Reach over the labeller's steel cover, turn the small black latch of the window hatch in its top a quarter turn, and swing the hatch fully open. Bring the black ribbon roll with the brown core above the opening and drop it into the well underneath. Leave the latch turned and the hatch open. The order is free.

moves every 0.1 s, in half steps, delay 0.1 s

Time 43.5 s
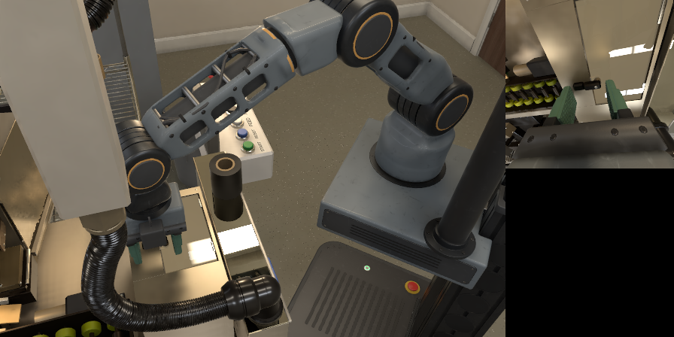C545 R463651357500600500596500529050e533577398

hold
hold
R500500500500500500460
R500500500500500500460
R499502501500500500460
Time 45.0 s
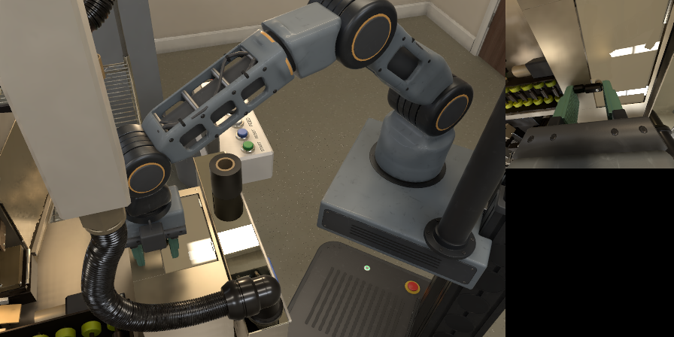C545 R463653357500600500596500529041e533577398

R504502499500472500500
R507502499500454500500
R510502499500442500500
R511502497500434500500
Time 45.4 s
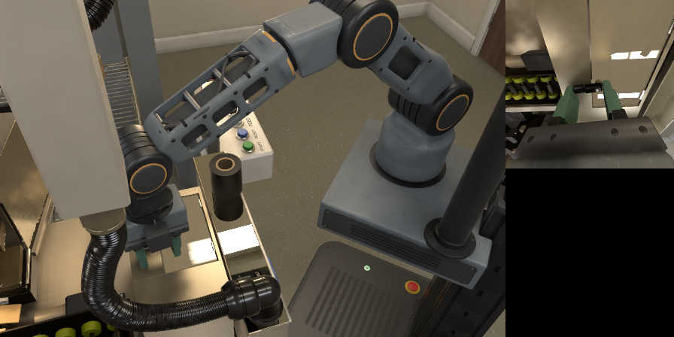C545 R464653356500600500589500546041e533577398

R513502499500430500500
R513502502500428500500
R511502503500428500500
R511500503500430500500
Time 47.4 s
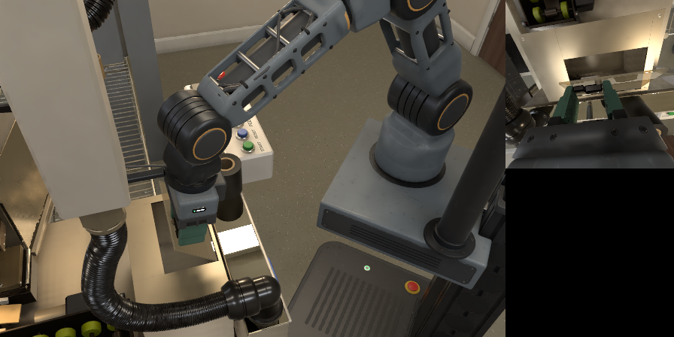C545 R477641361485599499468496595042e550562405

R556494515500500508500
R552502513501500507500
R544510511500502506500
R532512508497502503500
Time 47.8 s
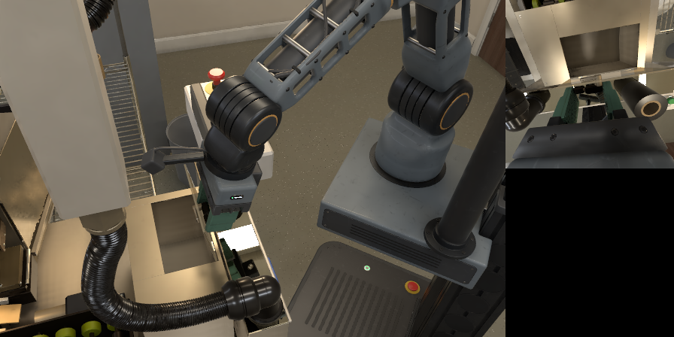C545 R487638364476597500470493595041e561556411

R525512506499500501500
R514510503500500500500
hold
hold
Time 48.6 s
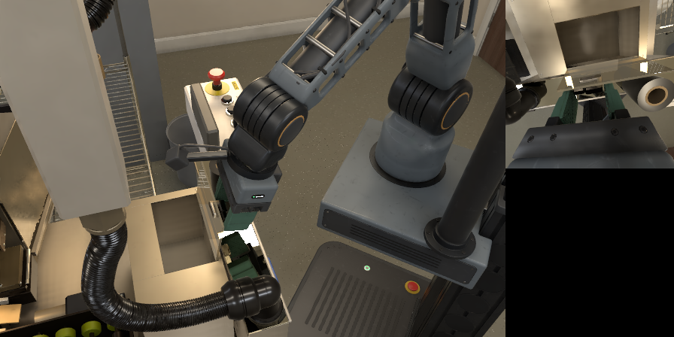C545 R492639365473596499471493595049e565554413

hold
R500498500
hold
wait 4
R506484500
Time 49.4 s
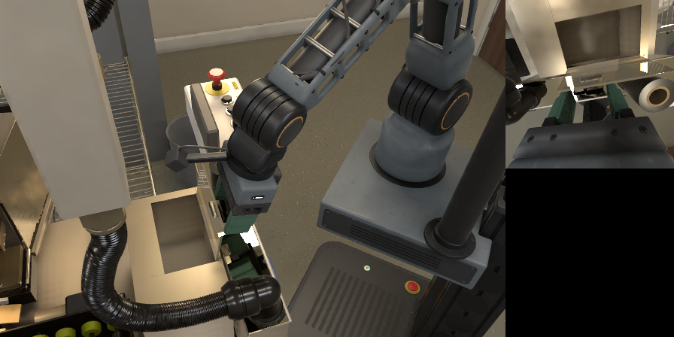C545 R492639365473596499471493595052e565555413

R508466503500500500504
R508456514500500497500
R502460531500500492511
R492474555502500487500
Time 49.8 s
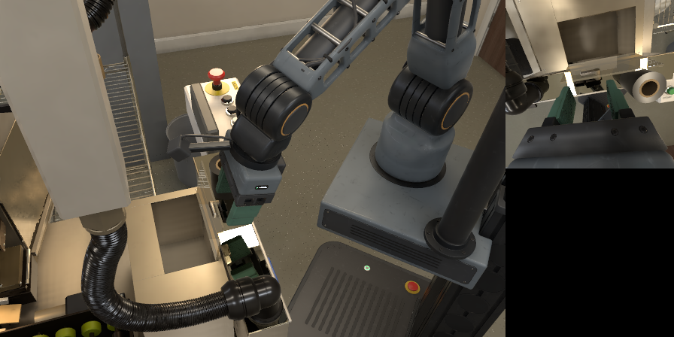C545 R493635365473596499471493595052e567554415

R485490571502500484507
R485500571500502483500
R486504561499502482504
R487504549502502482500
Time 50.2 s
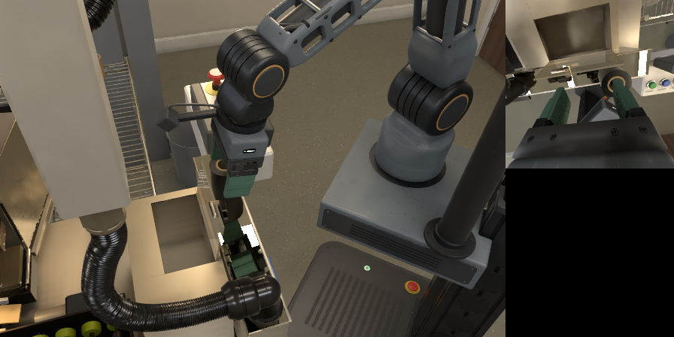C545 R491631379484599499471496596070e568553419

R488502539502500482500
R494502528502500484500
R498502518500502489500
R500500508502502493500
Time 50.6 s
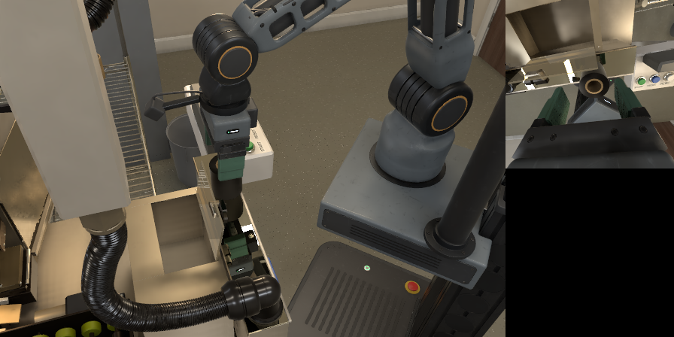C545 R489631387497600500471499596074e564554419

R500500503500500497500
R500500500
hold
R500502500
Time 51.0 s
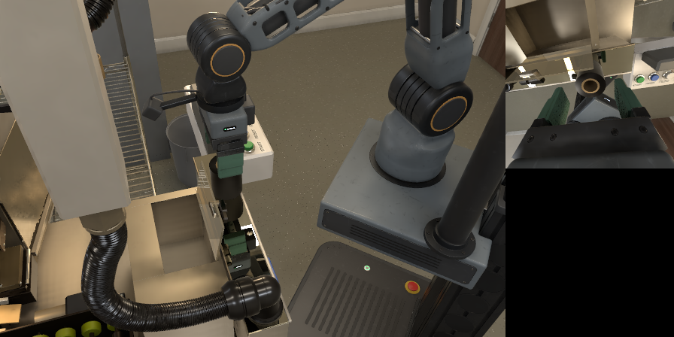C545 R489631389500600500471500596074e563554419

R503512503
R506522506500500500494
R506530506
R501534504500500500489
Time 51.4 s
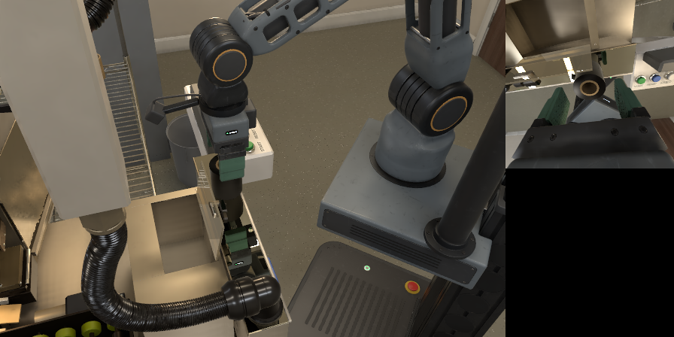C545 R489634389500600500471500596074e563554419

R500530503
R501524501
hold
R500504500
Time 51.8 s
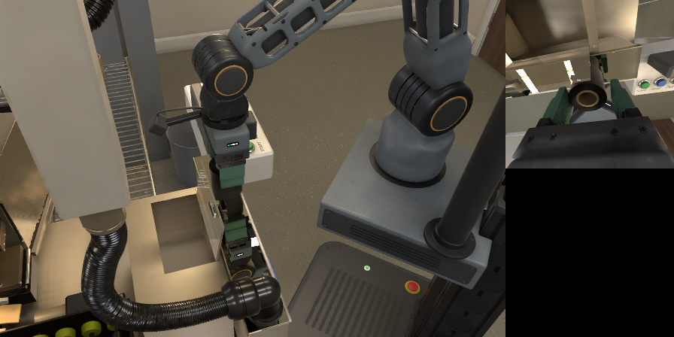C545 R490640390500600500471500596063e561555419

hold
R500500500500500500460
R500500500500500500460
R500500500500500500460
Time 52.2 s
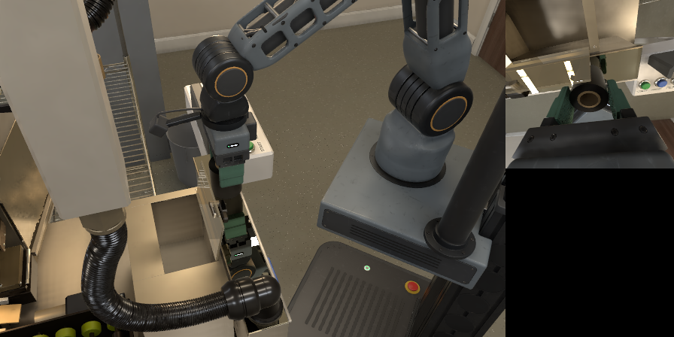C545 R489640390500600500471500596055e561555419

R500500500500500500490
R500500500500500500490
R500500500500500500490
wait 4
R501486501
R501470501
R500448500
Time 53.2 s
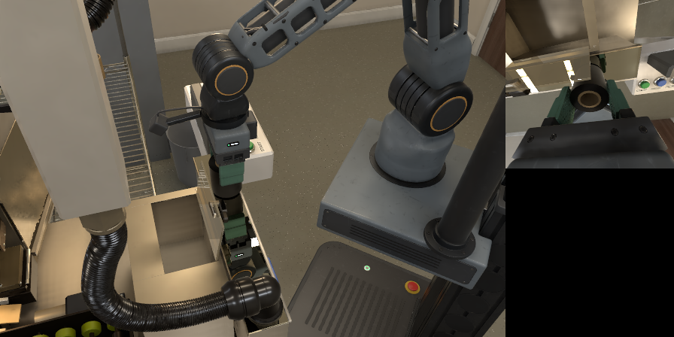C545 R490639390500600500471500596053e561555419

R499432499
R497420497
R493418493
R479434481
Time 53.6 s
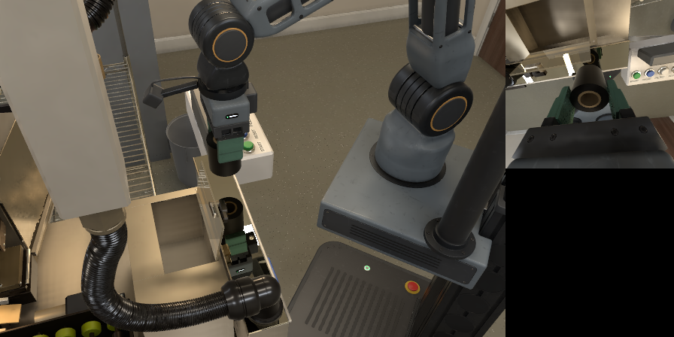C545 R489626389500600500471500596053e565553420

R462456467
R446478450
R439494437500500503500
R440506436
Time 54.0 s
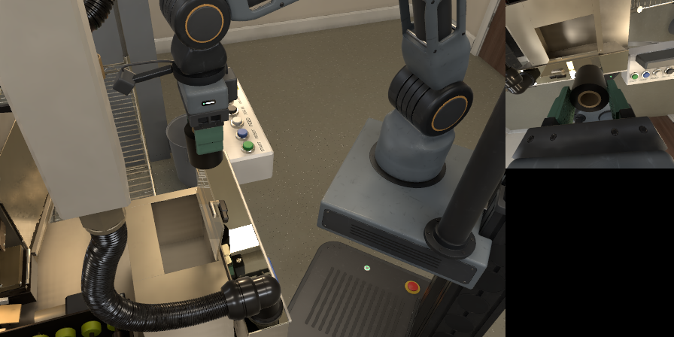C545 R481616381500600500471500596053e559555417

R450514443
R467526460
R481536477497500503500
R492532491
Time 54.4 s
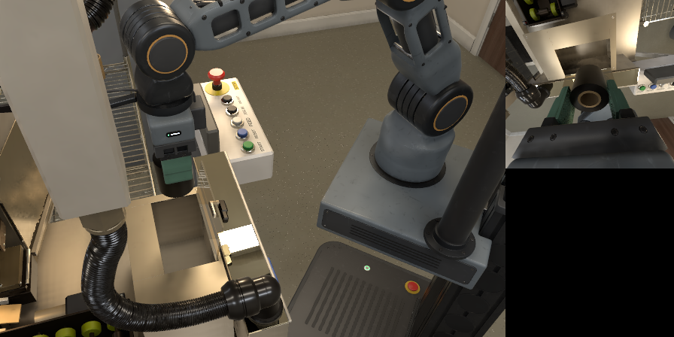C545 R472620371499600500471500596053e548562410

R499522499
R500510500
hold
hold
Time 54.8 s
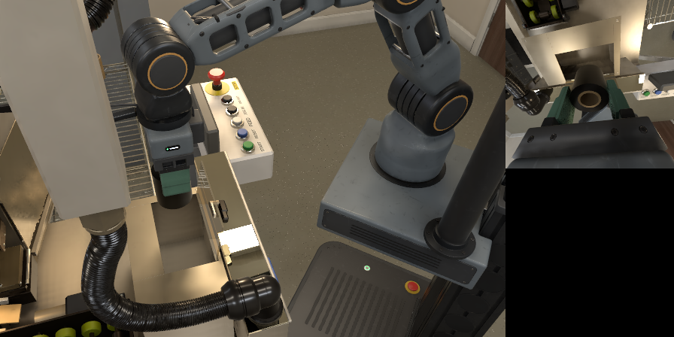C545 R471624370498600499471500596053e547563409

hold
R501516501
R501538501
R500564500
R500580500
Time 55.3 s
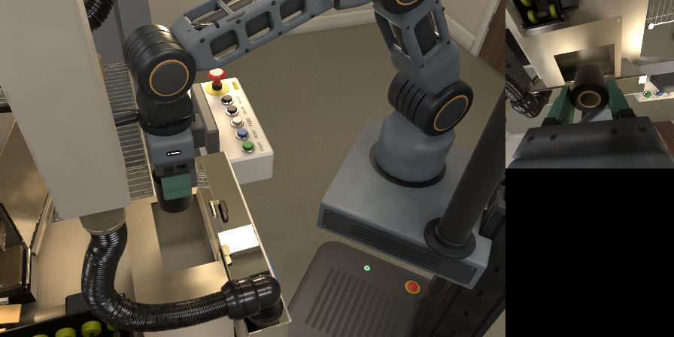C545 R471628370498600499471500596053e546563409

R503592500
R504588501
R503580503
R503570503
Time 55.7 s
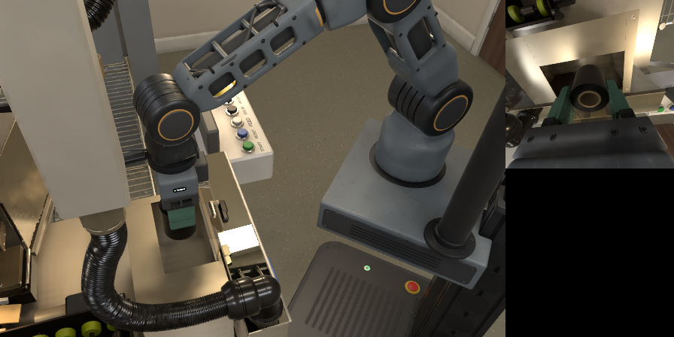C545 R471646370498600499471500596053e543565407

R501554501
R503540500
R501528501
R501516501500500500515
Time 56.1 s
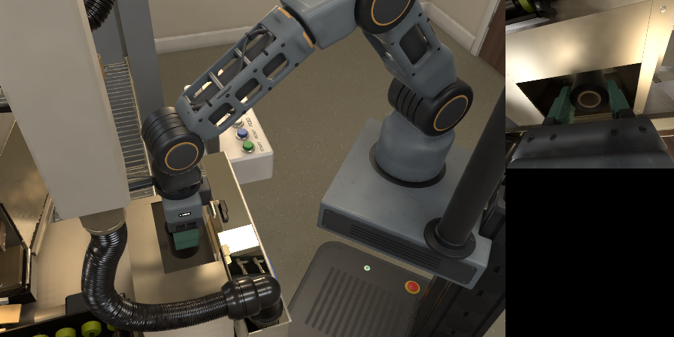C545 R472658371498600499471500596053e539568405

R501506501
hold
hold
hold
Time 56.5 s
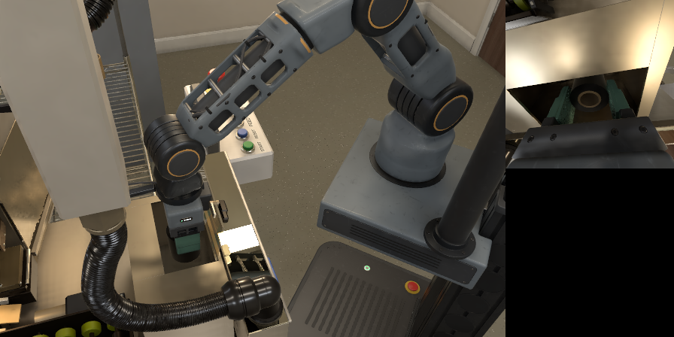C545 R472660371498600499471500596053e539569405

hold
hold
hold
hold
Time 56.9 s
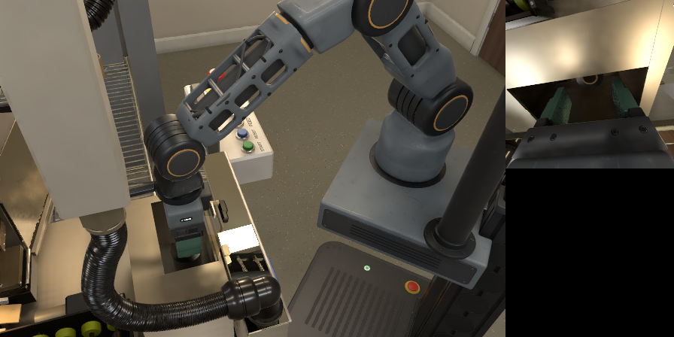C545 R472660371498600499471500596068e539569405

R500484500
R500466500
R500446500
R499432501500500500509
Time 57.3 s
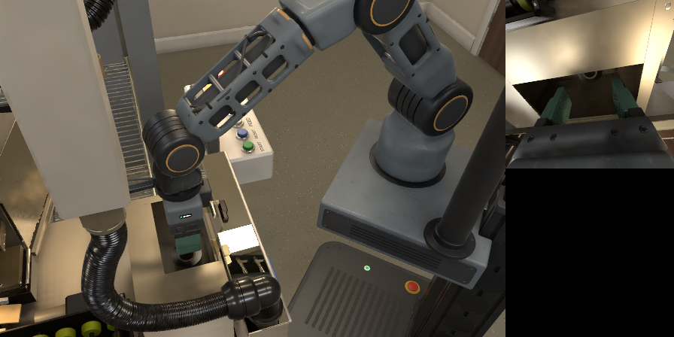C545 R472657371498600499471500596068e540568406

R497416500
R500406500500500500518
R500406500
R499416499500500500526
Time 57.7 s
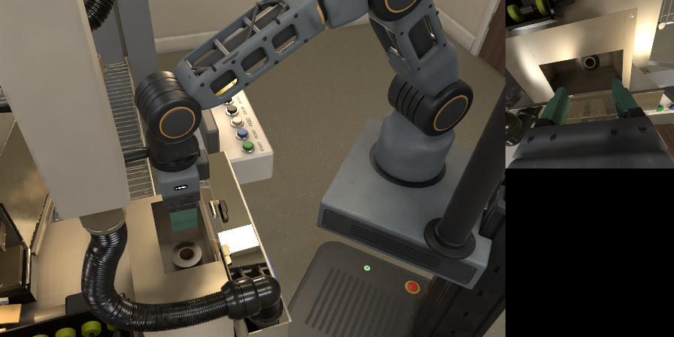C545 R472643371498600499471500596068e544564408

R499432499
R500446497
R500464500
R499478501
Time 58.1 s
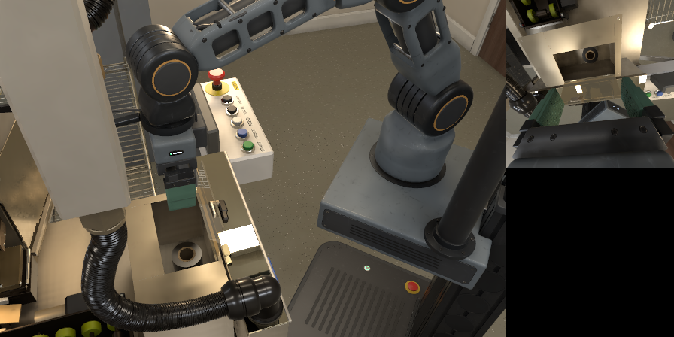C545 R472625370498600499471500596094e547562409

R499490501
hold
hold
hold
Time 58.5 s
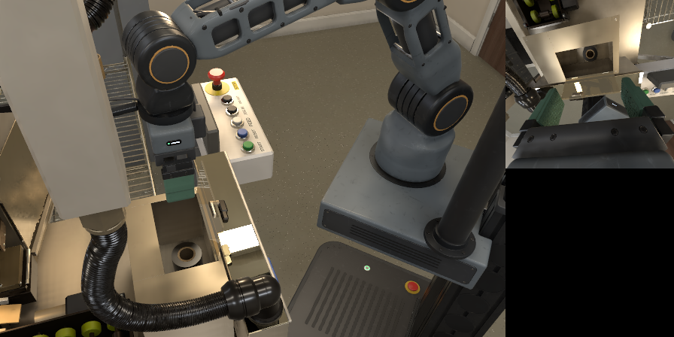C545 R471622371498600499471500596094e547562409

hold
hold
hold
hold
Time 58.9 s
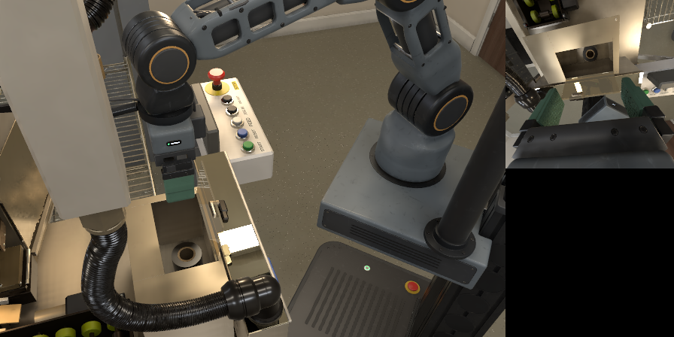C545 R471622371498600499471500596094e547562409

hold
hold
hold
hold
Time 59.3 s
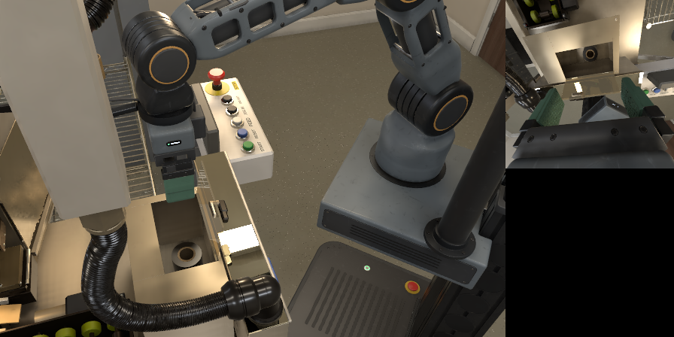C545 R471622371498600499471500596094e547562409

done
